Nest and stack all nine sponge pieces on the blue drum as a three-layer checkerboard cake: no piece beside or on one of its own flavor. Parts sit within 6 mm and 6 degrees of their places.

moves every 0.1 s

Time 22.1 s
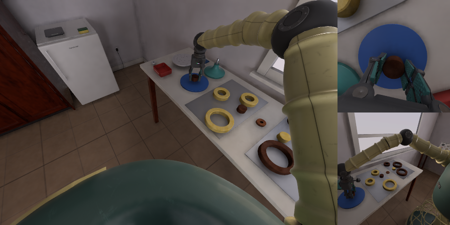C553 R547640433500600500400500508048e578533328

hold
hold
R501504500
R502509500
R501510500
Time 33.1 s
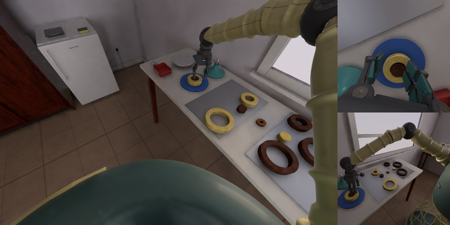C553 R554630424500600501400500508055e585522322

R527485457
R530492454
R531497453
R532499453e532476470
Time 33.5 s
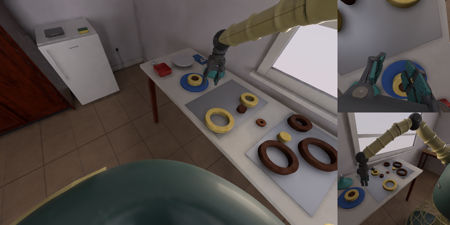C553 R565627407500600501400500508052e597506309

R531500453
R531501454
R531500454
R531499453e527483467
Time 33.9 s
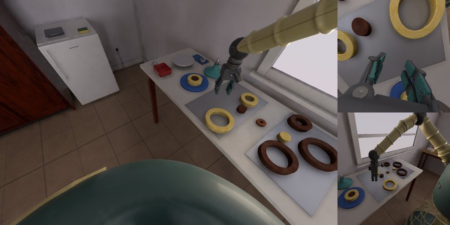C553 R580627384500600501400500508052e608497295

R531498453
R531497454
R530497455
R530499455e524489465
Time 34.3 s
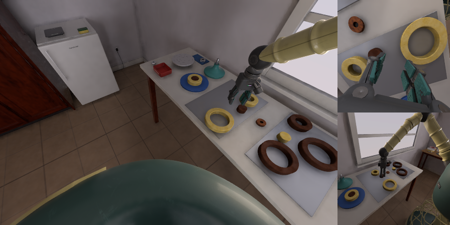C553 R593626364500600501400500508052e619489280

R531500456
R532501456
R530500457499500500500
R529500457e520494463
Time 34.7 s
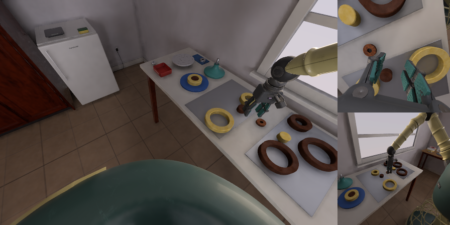C553 R607626345500600501400500508052e628485264

R530499455e521495460
R531499453e519494457
R531499453e517495456
R530500453e516497455
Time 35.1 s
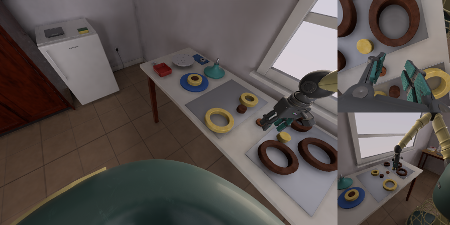C552 R618626328500600501400499508052e637483245

R530501454e514498455
R530502455e513499456
R528504458e512501461
R525507462e510503467
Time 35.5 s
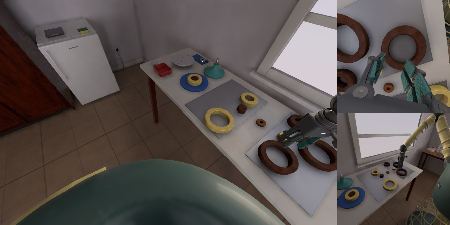C552 R632628306499600501400499508052e643483225

R521511470e508504477
R516512478
R509512488
R503511495
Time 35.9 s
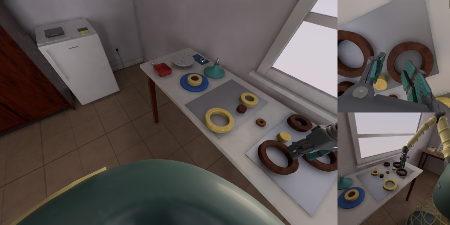C552 R638633298500600501400500508052e646485218

R500507498
R500504499
R500501500
hold
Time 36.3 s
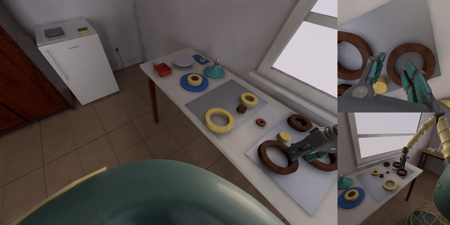C552 R638635297500600500400500508052e646485220

hold
R499499501
hold
hold
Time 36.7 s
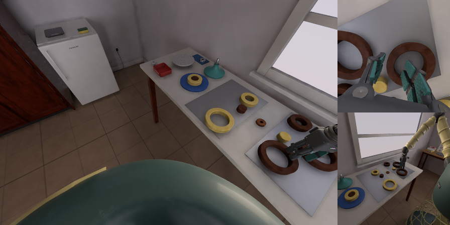C553 R638634298500600500400500508052e646485220

R501508501
R503516502
R503517502e506509512
R502512501
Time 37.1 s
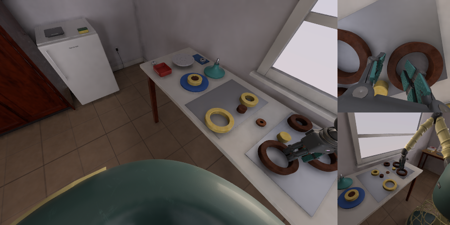C553 R639640298500600500400500508052e647487224

R500506500
R499503500
hold
hold
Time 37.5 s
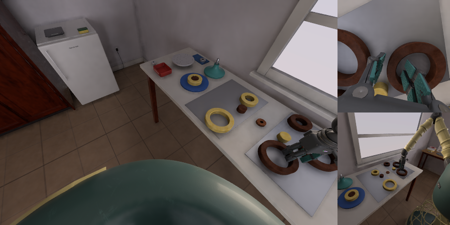C553 R639642298500600500400500508052e648488226

hold
R500499500500500500460
R500499501500500500460
R500500501500500500460
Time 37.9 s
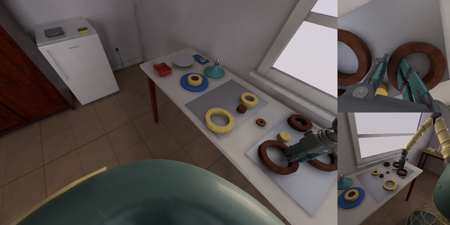C553 R639641298500600500400500508029e648488226

R500500500500500500469
hold
hold
R499497500
R499491500
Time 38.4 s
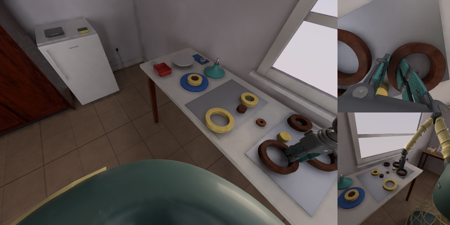C553 R639641298500600500400500508029e648488226

R500484500
R499479499
R499480500e498495482
R499484500e500498486
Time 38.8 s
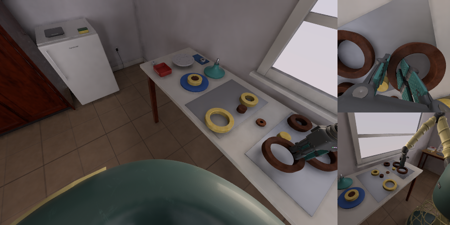C552 R639633298500600500400500508029e646485219

R500490501
hold
hold
hold
hold
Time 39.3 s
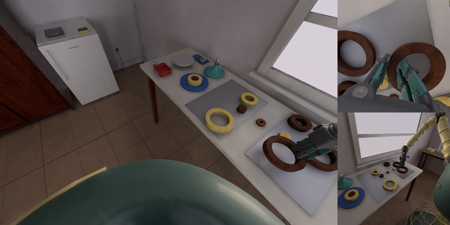C553 R639631298500600500400500508029e646485217

R497492504
R493484511
R486481523
R480483534e491495524
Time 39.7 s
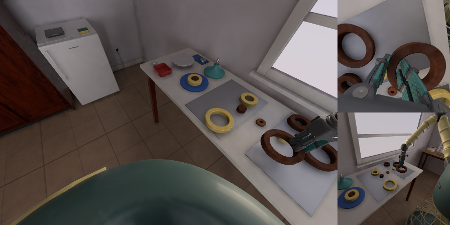C552 R635625306500600500400500508029e644483220

R476488542e491497533
R476492544e491500537
R475494543e490501538
R474494543e489501538
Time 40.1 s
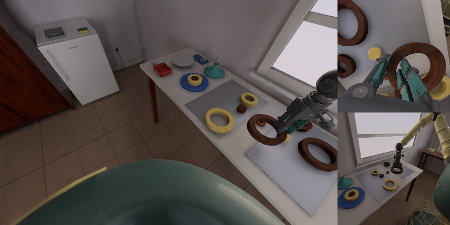C552 R624622324500600499400500508029e639482236

R474496545e487502540
R473498547e486505542
R472499548e485507542
R472499547e484508541
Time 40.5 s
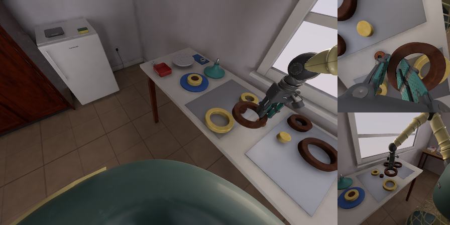C553 R612621345500600499400500508029e632483254

R473500546e484509539
R474500546e484510537
R474499546e483511536
R474499546e482512536
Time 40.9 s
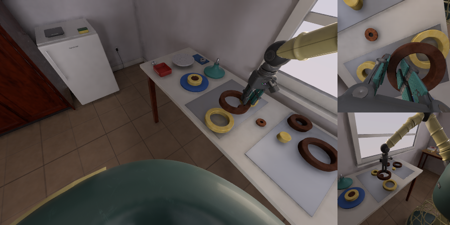C553 R601620364500600499400500508029e624487271

R474499545e481513535
R473499546e480514535
R473500546e480516535
R474501547e479518535
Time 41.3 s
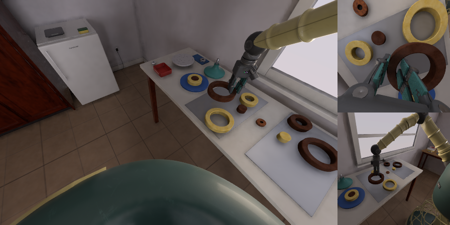C553 R589621385500600499400500508029e616494287

R475502546e479520533
R475502545e478520532
R475501544e477521531
R476501544e477523530
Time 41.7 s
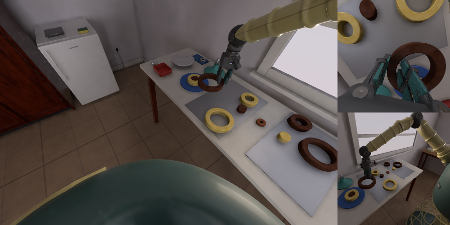C553 R579621404500600499400500508029e606503302

R476502544e476525530
R476502544e475526530
R476504542e475528528
R477507538
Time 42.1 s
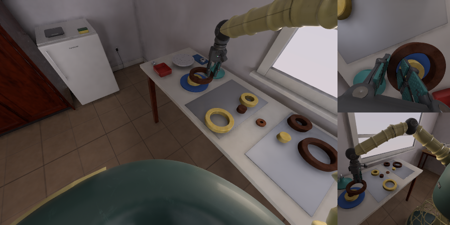C553 R568623423500600499400500508029e595515315

R482510530
R488511523
R494511513
R496510506
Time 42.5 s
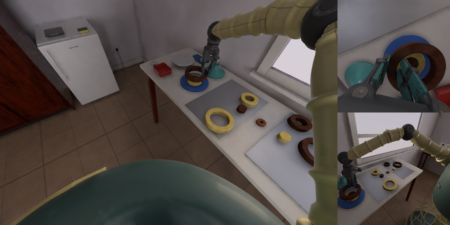C553 R563628431500600500400500508029e587525322

R498507501
hold
hold
hold
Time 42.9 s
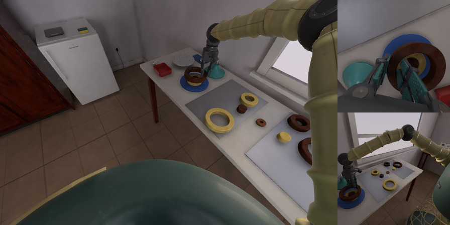C553 R563629432500600500400500508029e587526323

R501500500
hold
hold
hold
R500504499
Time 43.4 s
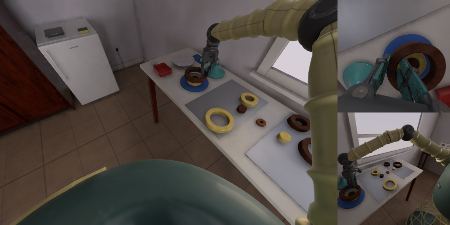C553 R563629432500600500400500508029e587526323

R500509499
R500511500
R500510500
R499510500500500499500
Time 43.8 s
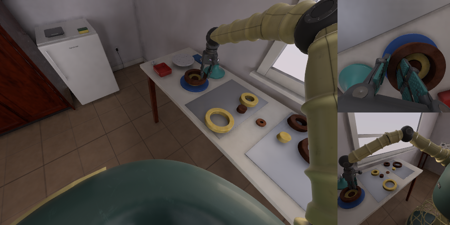C553 R563634432500600500400500508029e587528324

R499510500500500497500
R499508501500500496500
R498506501500500496500
hold
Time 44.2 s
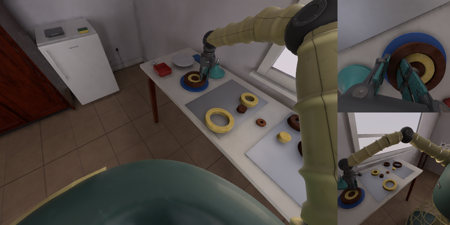C553 R563637432505600500400505508029e583529325

hold
R501499500500500500500
hold
R499499500
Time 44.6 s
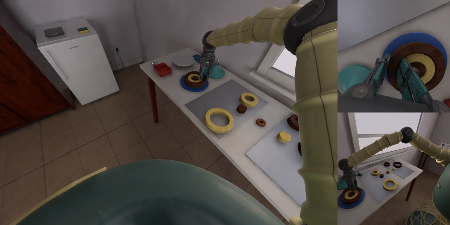C553 R563638432506600500400506508029e583529326

hold
R500499500500500500514
R500500500500500500511
hold
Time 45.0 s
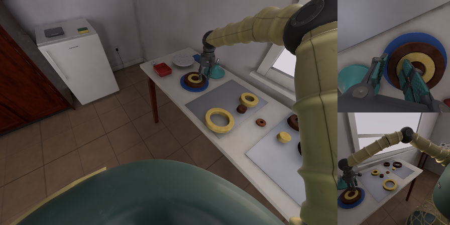C553 R563637432506600500400506508040e582529326

hold
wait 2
R503492496500500500534e506494496
R506484490e511485491
R515480478500498500500
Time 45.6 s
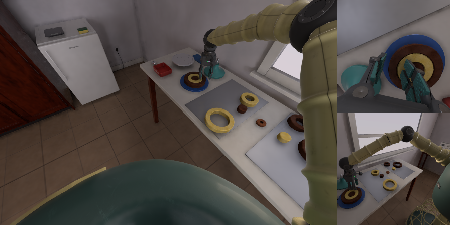C553 R564634430506600500400506508058e585526324

R523483467500497501500
R529487460500497501500
R532491457499497501500
R532494456499496501500e535475470
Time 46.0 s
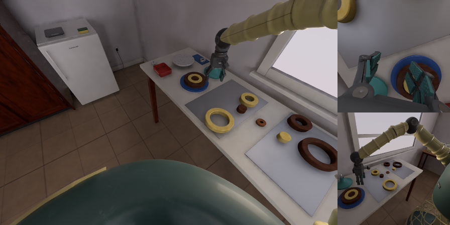C553 R575629414505600501400505503074e596511312

R532496457499496501500e536479470
R535497457499497501500e534481469
R536498457499497501500e532482468
R533500456499496501500e531484467
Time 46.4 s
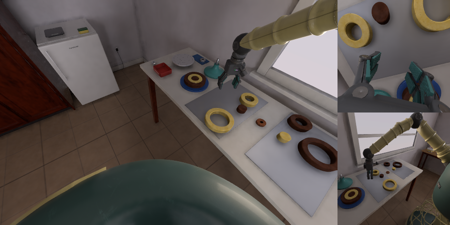C553 R590627395504600501400504498074e611502298

R532500455499496501500e529486467
R533501455499497500500e529488466
R533501456499497500500
R532500456499496501500
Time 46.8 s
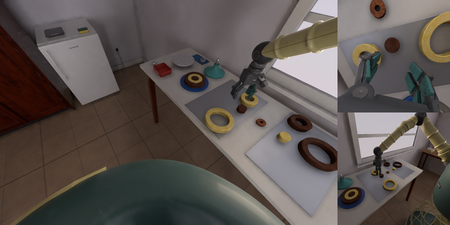C553 R604628376503600501400503492074e624496283

R532500456499496501500
R532500457499497501500e526494462
R532500458499497500500e526496462
R532501458499497500500
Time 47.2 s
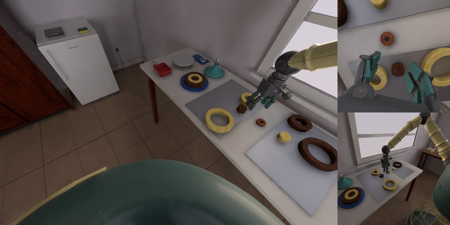C553 R616628359501600501401502488074e636493266

R532501456500497500500
R531502455500496501500e524500456
R531502456499496501500e524503456
R530505459499497500500e520504461
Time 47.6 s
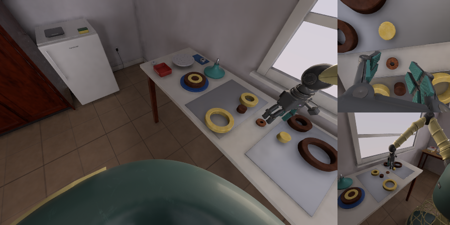C552 R630629340500600501402500482074e646493247

R526507464499498500500e516504466
R521508471499498500500e513505474
R517509477e510505482
R511510486499499500500
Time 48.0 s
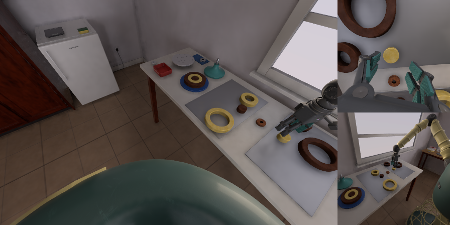C552 R642632324500600501402500479074e652495234

R505511494
R502508499
hold
R500500500
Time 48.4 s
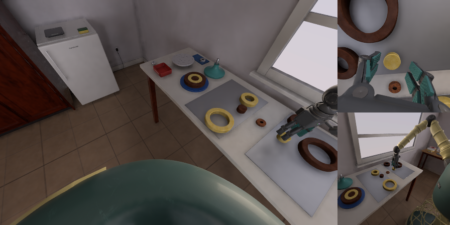C553 R643636322499600500403499478074e653497234

hold
hold
R499500501
hold
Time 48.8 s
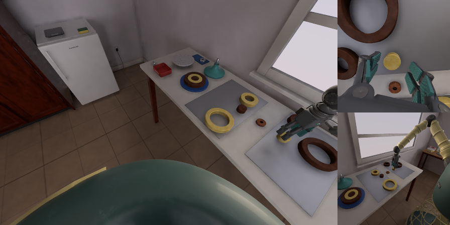C553 R643636323500600500402500478074e653497235

hold
R500506501
R501513502
R502517501
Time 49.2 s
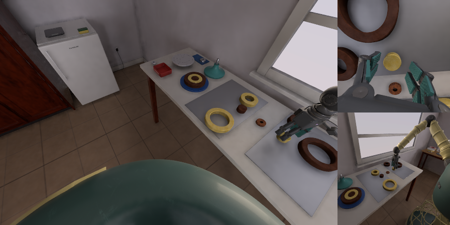C552 R643638323500600500402500478074e654498237

R502517500
R501513501e502507508
R500510501e502505506
R499505501e501503504
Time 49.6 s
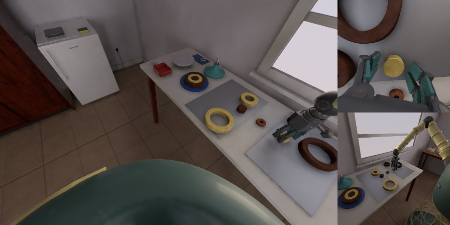C553 R644645323499600500403499478074e655501240

R499502500e500501502
hold
hold
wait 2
R499500500500500500460
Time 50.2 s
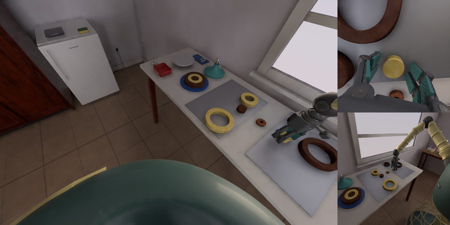C553 R644645323500600500402500478074e655501241

R499500500500500500460
R500499500500500500460
R500499500500500499460
R500500500500500499490
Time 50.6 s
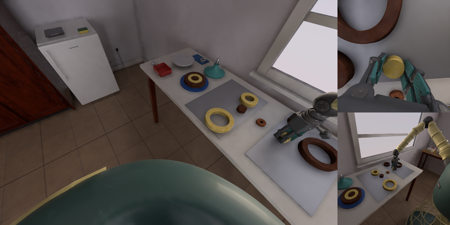C552 R644645323500600500402500478047e654500241

R499500501500500500490
R499498500500500500490
R500493500
R500487500
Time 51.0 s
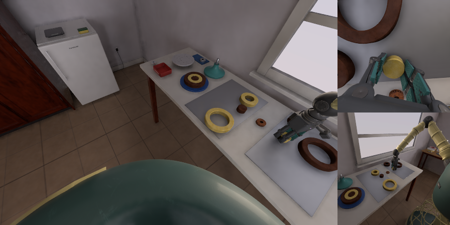C553 R644645323500600500402500478047e654500241

R500481500e501495487
R499479500
R500483500
R500489500
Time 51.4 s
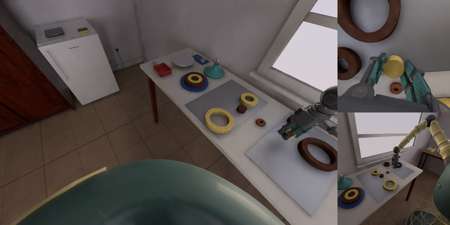C552 R644637323500600500402500478047e653497236

R500494500
hold
hold
hold
R499500500
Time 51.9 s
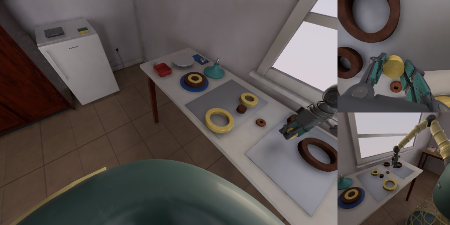C553 R644635323500600500402500478047e653497235

R499498501
R496491504
R492484509
R483481519
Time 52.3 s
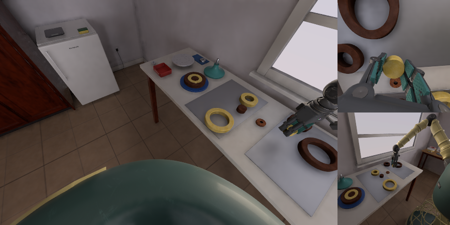C552 R642631326500600500402500478047e652495235

R474483529e488494521
R468487536
R465491539
R464493540
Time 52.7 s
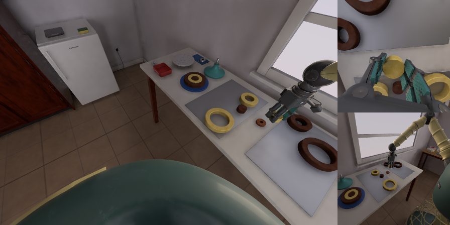C553 R630626340501600499402500478047e644492248

R463495541e482502537
R463497541
R464498540
R462499540
